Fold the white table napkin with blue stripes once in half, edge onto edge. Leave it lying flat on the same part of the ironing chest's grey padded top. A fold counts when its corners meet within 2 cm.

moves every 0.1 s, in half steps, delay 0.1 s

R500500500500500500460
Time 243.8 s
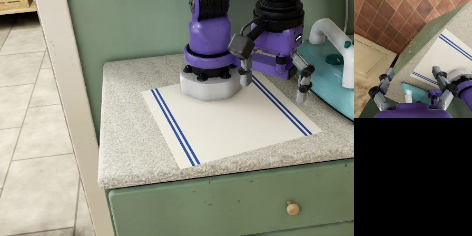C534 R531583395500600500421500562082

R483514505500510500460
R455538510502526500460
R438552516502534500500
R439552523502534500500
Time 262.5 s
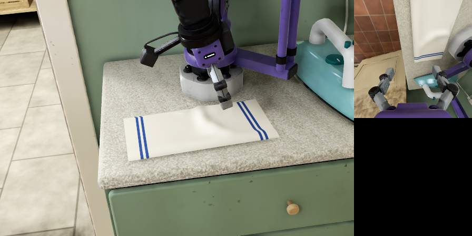C534 R513591412525596514484490598082

hold
hold
hold
hold
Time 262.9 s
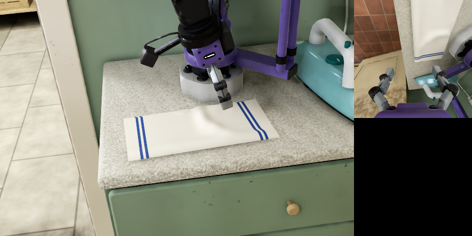C534 R513591411526596514484490598082

hold
hold
hold
hold
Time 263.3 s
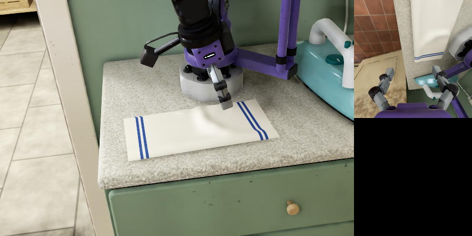C534 R513591411526596514485490598082

done
